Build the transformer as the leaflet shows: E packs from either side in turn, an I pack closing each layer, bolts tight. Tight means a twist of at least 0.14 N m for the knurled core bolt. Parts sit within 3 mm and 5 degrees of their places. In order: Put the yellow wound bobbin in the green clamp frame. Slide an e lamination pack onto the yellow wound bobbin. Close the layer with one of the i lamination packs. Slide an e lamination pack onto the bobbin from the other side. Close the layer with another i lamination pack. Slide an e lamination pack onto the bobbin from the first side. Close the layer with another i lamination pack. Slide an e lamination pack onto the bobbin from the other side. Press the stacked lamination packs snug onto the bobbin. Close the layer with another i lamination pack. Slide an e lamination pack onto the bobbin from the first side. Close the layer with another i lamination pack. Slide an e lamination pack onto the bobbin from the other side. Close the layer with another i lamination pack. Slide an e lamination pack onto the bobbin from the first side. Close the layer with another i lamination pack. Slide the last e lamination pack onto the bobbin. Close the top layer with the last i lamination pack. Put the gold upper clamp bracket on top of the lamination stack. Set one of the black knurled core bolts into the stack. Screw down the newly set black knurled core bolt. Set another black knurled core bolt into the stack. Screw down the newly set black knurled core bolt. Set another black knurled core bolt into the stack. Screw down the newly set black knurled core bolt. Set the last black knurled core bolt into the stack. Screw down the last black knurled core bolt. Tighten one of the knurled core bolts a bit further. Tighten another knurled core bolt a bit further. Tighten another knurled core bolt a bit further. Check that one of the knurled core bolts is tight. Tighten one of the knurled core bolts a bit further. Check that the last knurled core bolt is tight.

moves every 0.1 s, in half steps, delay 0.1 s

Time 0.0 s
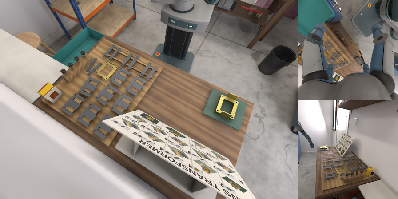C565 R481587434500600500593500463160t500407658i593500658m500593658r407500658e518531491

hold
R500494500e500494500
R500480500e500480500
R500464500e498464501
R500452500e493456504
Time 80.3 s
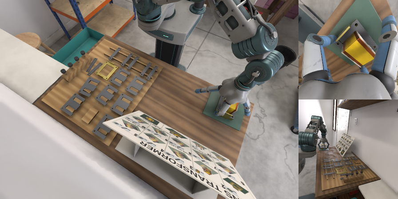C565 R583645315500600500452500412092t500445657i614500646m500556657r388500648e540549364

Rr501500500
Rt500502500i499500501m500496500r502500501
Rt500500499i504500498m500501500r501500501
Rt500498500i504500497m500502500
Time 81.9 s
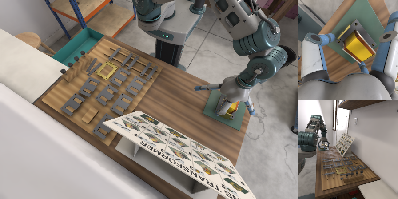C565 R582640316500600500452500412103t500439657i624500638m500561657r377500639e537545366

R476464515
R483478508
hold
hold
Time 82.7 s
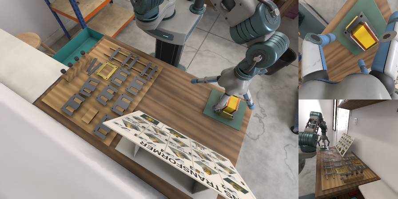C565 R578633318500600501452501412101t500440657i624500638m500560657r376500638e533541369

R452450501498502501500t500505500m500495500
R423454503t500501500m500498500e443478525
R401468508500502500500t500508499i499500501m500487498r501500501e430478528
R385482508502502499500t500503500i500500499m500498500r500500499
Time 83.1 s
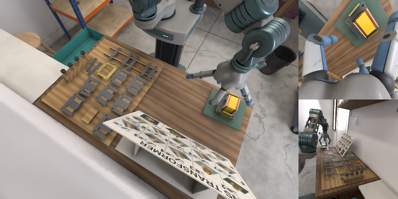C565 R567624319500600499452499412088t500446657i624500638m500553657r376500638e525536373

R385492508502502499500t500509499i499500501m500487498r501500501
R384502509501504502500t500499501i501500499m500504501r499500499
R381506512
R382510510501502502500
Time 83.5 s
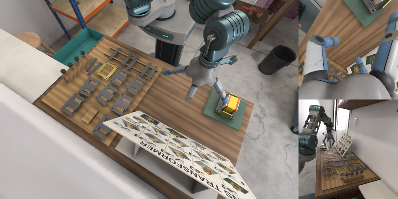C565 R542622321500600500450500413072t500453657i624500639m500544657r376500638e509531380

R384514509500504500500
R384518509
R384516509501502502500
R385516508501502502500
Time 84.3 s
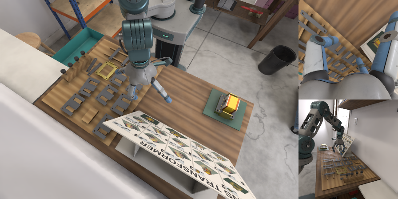C565 R492628325501600500447500415082t500449658i624500638m500551658r376500638e485529388

R385516508
R389518510498502501500
R397522509498502501500
R414528508
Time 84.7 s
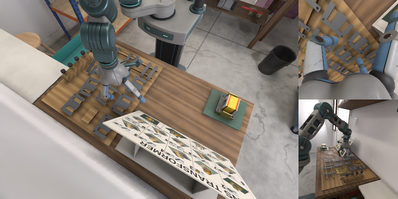C565 R467631326500600500445501416082t500449658i624500638m500551658r376500638e475532389

R433530506500502500500
R458524503
R477516500
R492508499500502503500
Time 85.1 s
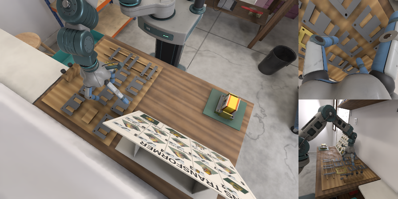C565 R452637328501600500445501417082t500449658i624500638m500551658r376500638e468535388

hold
hold
R501500502
hold
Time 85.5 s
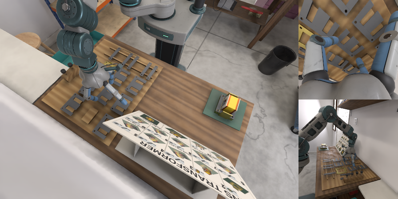C565 R451638327500600500444500417082t500449658i624500638m500551658r376500638e467536387

R500508500
R502516499
R502524499500502500500
R503528500
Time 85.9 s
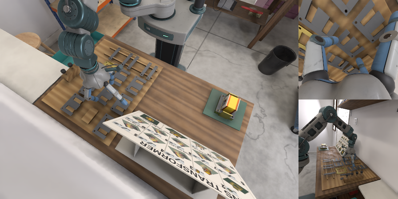C565 R451640327500600500444500417082t500449658i624500638m500551658r376500638e467536386

R503524500
R502514499
R502506499
hold
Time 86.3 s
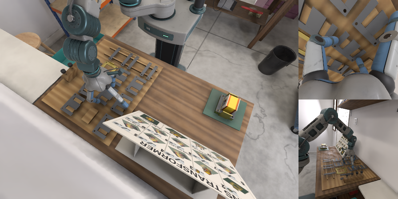C565 R452645327500600500443500418082t500449658i624500638m500550658r376500638e467538385

hold
R500502500t500506500m500494500
Rt500512500m500488500
Rt500512500
Rt500512500m500488500
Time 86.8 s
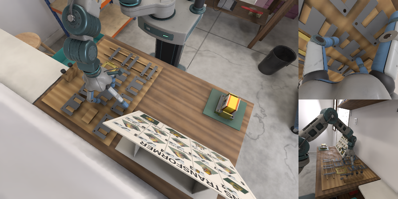C565 R452644327499600500443500418072t500455658i624500638m500546658r376500638e467538385

R500504500t500507498i499500501m500489497r501500501
Rt500519493i496500503m500470489r504500503
Rt500530487i493500506m500454478r507500506
Rt500534485i493500506m500450475r507500506
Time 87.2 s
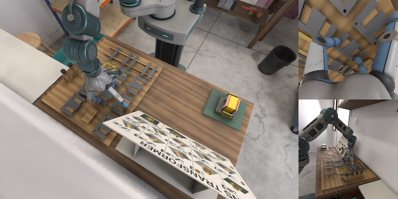C565 R452644327500600500443500418072t500455658i622500640m500546658r378500640e467538385

Ri493500505r507500505
Rt500532488i507500493r506500504
hold
Ri509500492
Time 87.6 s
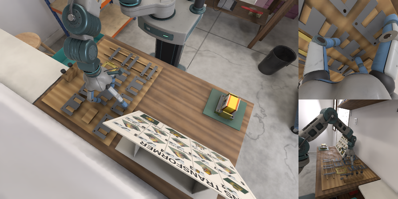C565 R452644327499600500443499418072t500456657i620500642m500546658r386500646e467538385

hold
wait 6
R500496500
R502490499
R512474498
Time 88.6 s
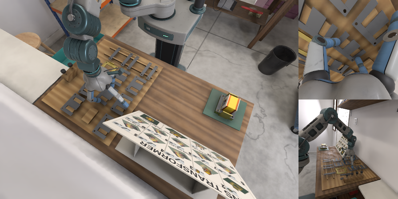C565 R452644327499600500443500418072t500456657i626500636m500546658r387500647e467538385

R527460499
R557454497
R587458496502498499500
R609468494500496500500
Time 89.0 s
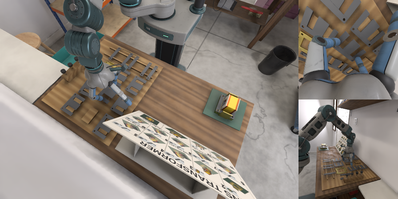C565 R458637327500600500443500418072t500456657i626500636m500546658r387500647e471534387

R617476492500496500500
R620482493
R623486493502496499500
R623486493
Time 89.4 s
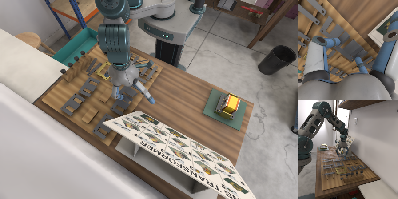C565 R483631325499600500445499416072t500456657i626500636m500546658r387500647e482529388

R623486493500496500500
R623486493499496498500e550504488
R623488493500496497500
R621490494502494499500
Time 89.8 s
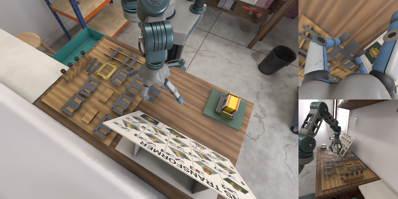C565 R510629324499600500447500415072t500456657i626500636m500546658r387500647e493529385

R622492491500494500500
R622494491499496498500
R620494493499496498500
R622498491
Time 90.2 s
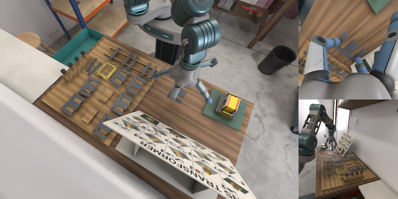C565 R536627322500600500450500413072t500456657i626500636m500546658r387500647e506530380

R623502493500496500500
R616512494
R606524494499498498500
R580534494
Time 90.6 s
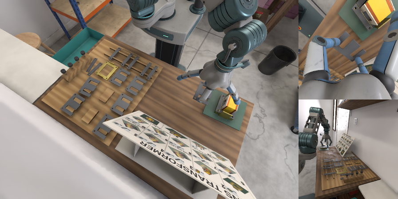C565 R562628321499600500452500412072t500456657i626500636m500546658r387500647e522534374

R555540494e539532481
R530538496
R516532497
R506524498
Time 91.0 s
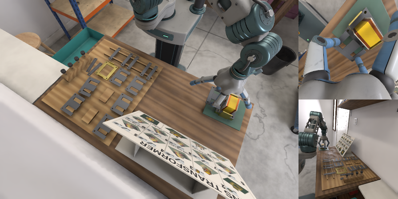C565 R576636320500600500453500412072t500456657i626500636m500546658r387500647e532541369

R503516497
R499508498
R500502500
hold
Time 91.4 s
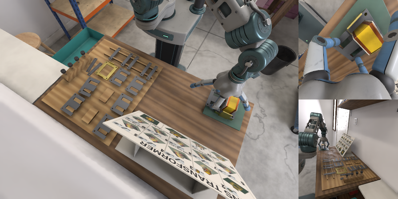C565 R577640319500600500453500412072t500456657i626500636m500546658r387500647e534543368

hold
hold
R502500496
R503500495
R505498496501500502500
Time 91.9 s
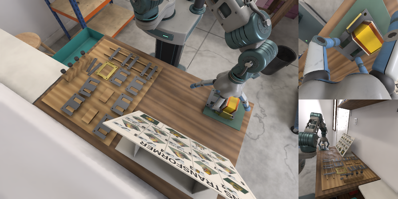C565 R577640319500600500453500412072t500456657i626500636m500546658r387500647e534543368

R503498497
R503498497
hold
R503498500
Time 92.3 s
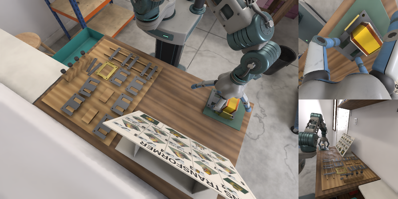C565 R578640318500600500453500412072t500456657i626500636m500546658r387500647e535544367

R504500502
R504500499
R503500497
R503498497
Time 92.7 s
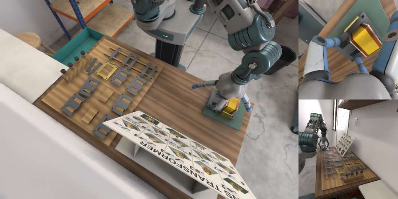C565 R579640318500600500453500412072t500456657i626500636m500546658r387500647e535544367

R506498501
R506498501
R505500496
R508500494
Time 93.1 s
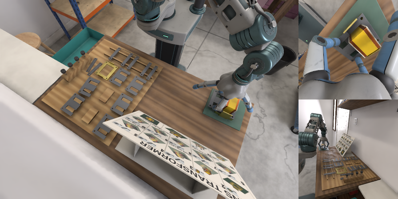C565 R580640318500600500453500412072t500456657i626500636m500546658r387500647e536544367

R509500495
R509500495
R509500495
R509502495
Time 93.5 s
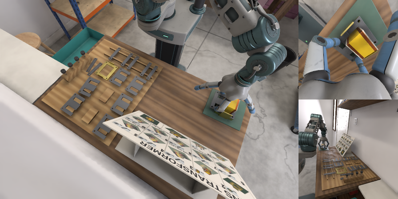C565 R582640316500600500453500412072t500456657i626500636m500546658r387500647e538545365

R509504495
R509502495
R509500495
R507500497
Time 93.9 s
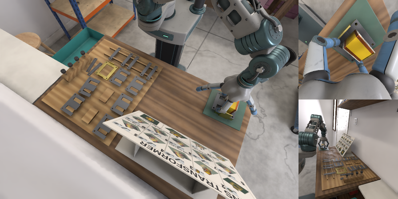C565 R584641315500600500453500412072t500456657i626500636m500546658r387500647e540547364

hold
R500500500
hold
Rt500529490m500454479
Rt500514497m500478494
Rt500499500m500501500
Rt500497500m500503500
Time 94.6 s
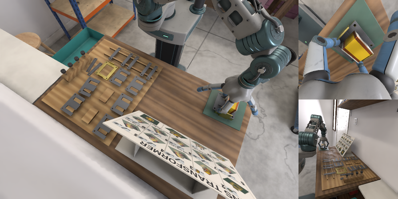C565 R584641315500600500453500412072t500455658i626500636m500546658r387500647e540547364

R500500500t500497500m500504500
Rt500497500
hold
hold
R498498501m500502500
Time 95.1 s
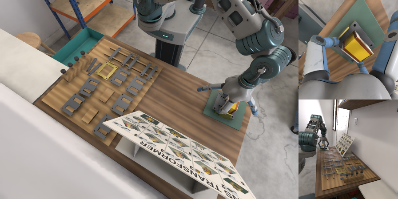C565 R584641315500600500453500412078t500452658i626500636m500549658r387500647e540547364

R485498507
R469500515m500501500r499500499
R460502520i499500501m500499500r494500496
R462508520i499500502r493500495
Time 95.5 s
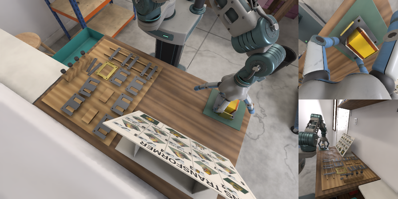C565 R580641317500600500453500412079t500452658i626500636m500550658r387500646e538545365

R477512513r493500495
R497516503m500499500r495500496
R512514493500500500500r496500497
R521506488
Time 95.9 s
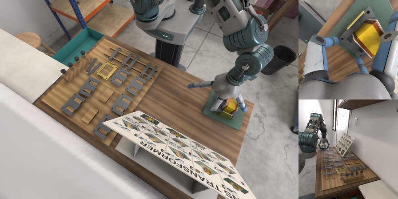C565 R577644319500600500453500412078t500452658i625500637m500550658r379500641e534544367

R521500491
R515498493r499500499
hold
R502500499m500499500
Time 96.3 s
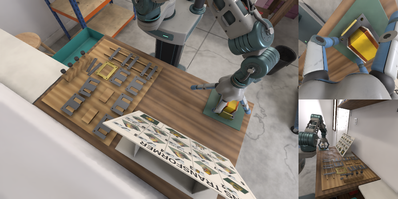C565 R580644317500600500453500412078t500452658i625500637m500549658r377500639e537546365

hold
hold
R498496501t500497500m500502499
R496490501
R494476502
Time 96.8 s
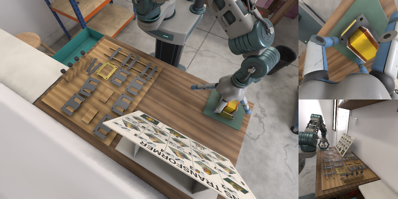C565 R580643317500600500453500412080t500451658i625500638m500550657r377500639e537546365

R495460504m500501500
R498438504
R494426505500502500500r499500499
R468430521e461470529
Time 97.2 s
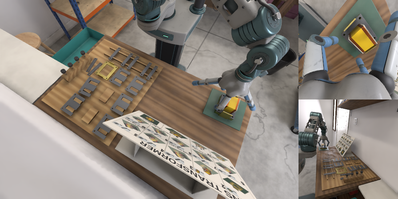C565 R579633318500600500453500412083t500449658i625500638m500551657r377500639e535542368

R436446539
R411470552500502500500
R402492556
R400506558503502500500
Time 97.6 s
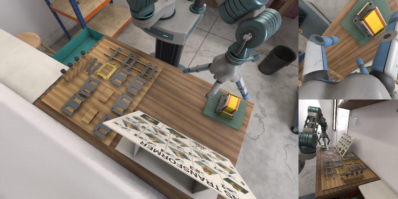C565 R565624326500600499451499413083t500449658i625500638m500551657r376500638e523533377

R399510559
R399514559
R399516556501502502500
R399516556
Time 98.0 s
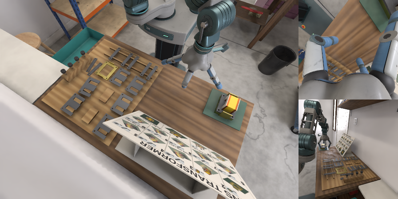C565 R543626339500600499451500413083t500449658i625500638m500551657r376500638e508526389

R400518555
R399518556
R399518556503502500500
R402522554
